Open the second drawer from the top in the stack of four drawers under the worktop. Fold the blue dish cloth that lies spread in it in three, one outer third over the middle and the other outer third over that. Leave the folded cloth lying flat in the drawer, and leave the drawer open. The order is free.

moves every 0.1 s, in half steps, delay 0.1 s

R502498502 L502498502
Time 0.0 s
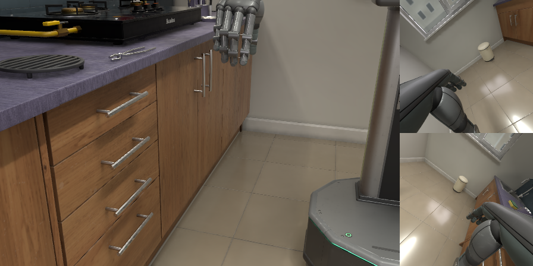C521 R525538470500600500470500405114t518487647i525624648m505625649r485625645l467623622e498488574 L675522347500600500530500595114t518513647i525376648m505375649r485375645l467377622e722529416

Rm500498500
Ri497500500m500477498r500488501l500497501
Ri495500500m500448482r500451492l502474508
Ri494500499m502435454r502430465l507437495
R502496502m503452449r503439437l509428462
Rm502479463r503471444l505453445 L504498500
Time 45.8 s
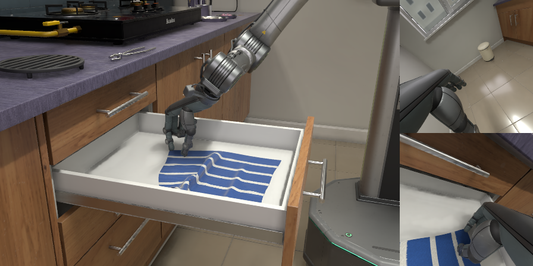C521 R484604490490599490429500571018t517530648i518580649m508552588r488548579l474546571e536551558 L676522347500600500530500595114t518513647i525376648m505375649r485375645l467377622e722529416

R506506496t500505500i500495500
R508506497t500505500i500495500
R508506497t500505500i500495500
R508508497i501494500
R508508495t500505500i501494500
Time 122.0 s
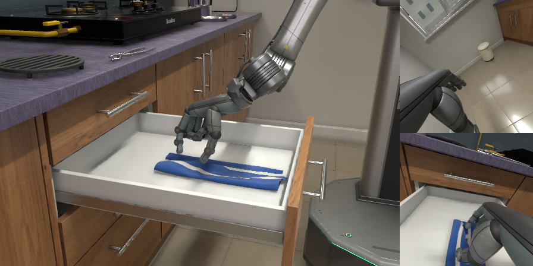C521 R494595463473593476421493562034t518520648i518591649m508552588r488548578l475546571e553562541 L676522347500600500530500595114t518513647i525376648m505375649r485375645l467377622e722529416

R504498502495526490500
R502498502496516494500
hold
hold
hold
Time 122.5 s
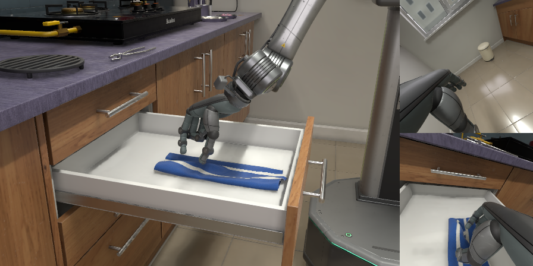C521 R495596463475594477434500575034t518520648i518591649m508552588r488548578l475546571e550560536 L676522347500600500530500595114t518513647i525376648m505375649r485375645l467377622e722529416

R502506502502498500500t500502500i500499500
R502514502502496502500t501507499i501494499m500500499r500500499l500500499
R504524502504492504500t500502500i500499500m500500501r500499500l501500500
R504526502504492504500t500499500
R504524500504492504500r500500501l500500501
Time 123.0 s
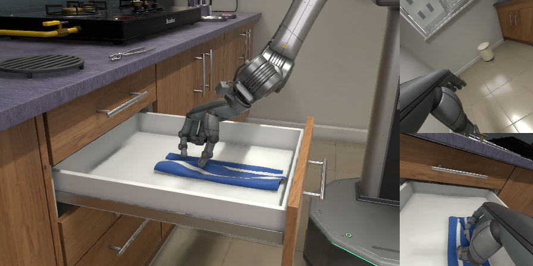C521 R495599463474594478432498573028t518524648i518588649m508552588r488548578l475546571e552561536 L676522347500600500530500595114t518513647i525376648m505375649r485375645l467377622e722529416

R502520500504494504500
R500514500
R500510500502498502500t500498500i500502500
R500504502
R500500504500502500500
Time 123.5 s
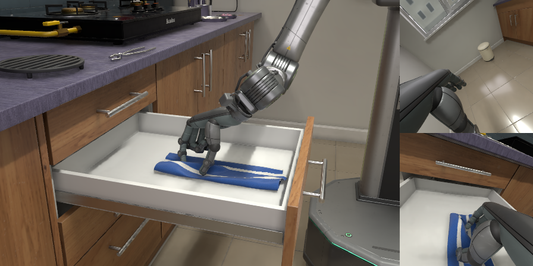C521 R495603463473594480429495570033t518521648i518591649m508552589r488548579l474546571e555563537 L676522347500600500530500595114t518513647i525376648m505375649r485375645l467377622e722529416

R500498506498504500500t500497500i500503500
R500498506498506500500i500502500
R500498506t500495500i500504500
R498498506500504500500t500498500i500501500
R498498506t500495500i500504500
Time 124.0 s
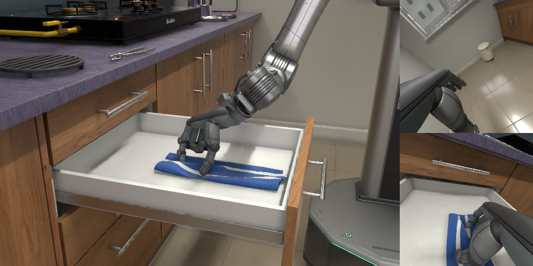C521 R495603464472594480431495573039t518517648i518595649m508552589r488548579l474546571e555562537 L676522347500600500530500595114t518513647i525376648m505375649r485375645l467377622e722529416

R496498506500500500500t500498500i500501500
Rt500494500i500504500
R496498506t500497500i500501500
R498498506500498498500t500494500i500505500
R498498506t499494500i500504500
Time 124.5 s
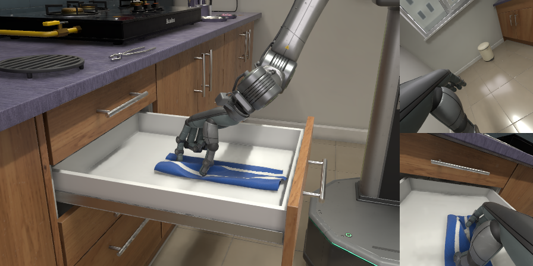C521 R494603465472594480431495573046t518512648i518598649m508552589r488548579l474546571e554562538 L676522347500600500530500595114t518513647i525376648m505375649r485375645l467377622e722529416

Rt499494500i500504500
R500498502
hold
Rt500499500
Rt500501500
R502498500500500502500t500502500i500499500
R502496498504500504500t500504500i500496500
R504494496507500509500t501513500i501487500m500500497r500500497l501501498
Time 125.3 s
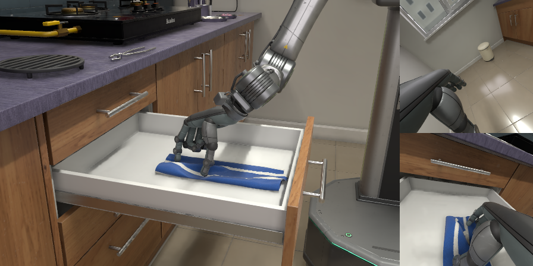C521 R493603466473594480431496572053t518506648i518602649m508552589r488548579l474546571e553562538 L676522347500600500530500595114t518513647i525376648m505375649r485375645l467377622e722529416

R506492495511500511500t501523499i502477498m500499496r500500496l501501497
R508492495513500513500t500501500i499500500m499500500r500500501l501500500
R508492495511500511500t499497500i499508500r500500502
R506492495509500511500t499496500i499508501m500500503
R506496495505498506500t499500500i500502500
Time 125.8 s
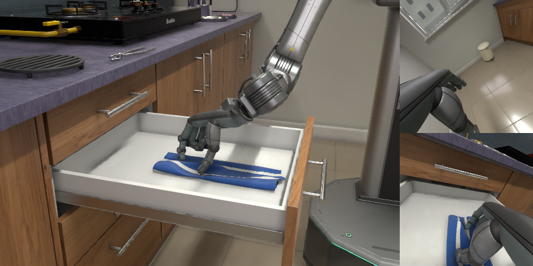C521 R494602465466593487431485571038t518517648i518593649m507552587r488548578l475546570e558564534 L676522347500600500530500595114t518513647i525376648m505375649r485375645l467377622e722529416

Rt500502500i500498500
R504500496500496500500t500504500i500498500
R502500496498496498500t501508499i501493499m500500498r500500498l500500498
R502500496496494498500t500502500i500498500m499500500r499500500l499500500
R502500498496492498500t500503500i500496500m500500499l500500499
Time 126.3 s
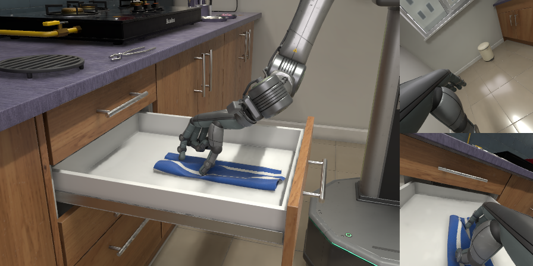C521 R495602464464593488430482569033t518521648i518592649m508552588r488548578l475546571e560564533 L676522347500600500530500595114t518513647i525376648m505375649r485375645l467377622e722529416

R502500498496490496500t501511499i501489499m500500498r500500498l500501498
R500500498496488496500t500501500i500498500m500500501r500500501l501500501
R498498498496488498500t500506499i500494499m500501500r501500500l501500500
R500500498496490498500t501513498i501488498m500500497r500501498l501500498
R500500500495492494500t501513498r500500496
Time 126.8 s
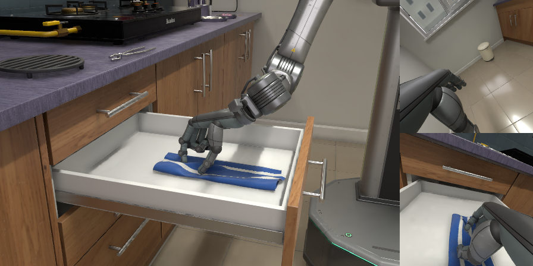C521 R495603463468593483425486564024t518527647i519585649m507552588r488548578l475547570e559564536 L676522347500600500530500595114t518513647i525376648m505375649r485375645l467377622e722529416

R498502502491496489500t500506499i500494499m500500496
R498502504489498487500t499500501i499500501m500500496r500500497l501501497
R498502504489500487500t498489503i498510503m500499504r500500502l500500502
R500500502493500491500t499487502i499513502
Rt499488501i499512501m500499504r500499503l500500502
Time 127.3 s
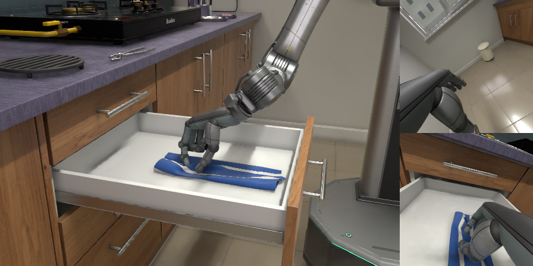C521 R495603462475594476422495562010t518536647i519576648m508552582r488548574l475547566e555563540 L676522347500600500530500595114t518513647i525376648m505375649r485375645l467377622e722529416

Rt500491500i500508500m500501502r500500503l500500502
Rt500493500i500505500l500500502
Ri500503500
Rt500496500i499500500
Ri500499500
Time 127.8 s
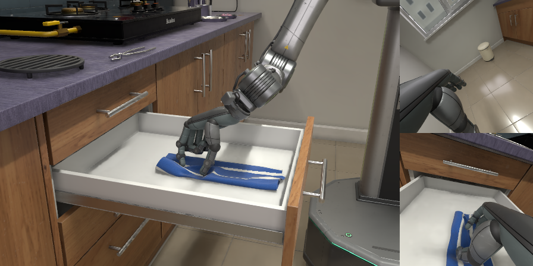C521 R495604462477594475422498562030t518522648i518589649m508552588r488548578l474547570e554562541 L676522347500600500530500595114t518513647i525376648m505375649r485375645l467377622e722529416

hold
R496500504500498502500i500499500
R494502505t500498500i500501500
R492502505
R494502505t500497500i500504500
R496502506500504500500i500505500
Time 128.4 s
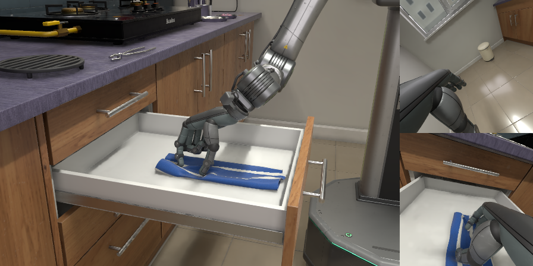C521 R494604463477594474421497562033t518520648i518588649m508552588r488548579l474547571e554562542 L676522347500600500530500595114t518513647i525376648m505375649r485375645l467377622e722529416

R497500508500506500500t499497501i499505500
R499500508502508500500t499496501i500506500
R499500508502508500500i500502500
R500502506t499496500i500503500
R498502506500506500500
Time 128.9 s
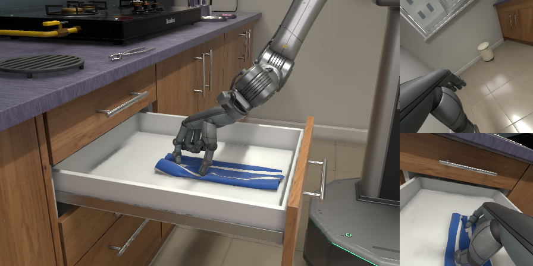C521 R493604464476594476424498565040t519515649i518595649m508552588r488548579l474547571e553562541 L676522347500600500530500595114t518513647i525376648m505375649r485375645l467377622e722529416

R498502506t498495499i500503500
R498502506
R498502506t498494499i500504500
R497500508502502502500t498496500i500502500
R497500508t498494500i500504500
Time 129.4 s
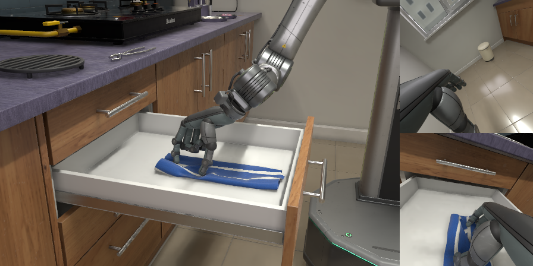C521 R492604465476594476426498567047t518510647i518599649m508552588r488548579l474547571e552561541 L676522347500600500530500595114t518513647i525376648m505375649r485375645l467377622e722529416

R498500506t498495500
R498500504500502500500t498496500
hold
Rt498499500
hold
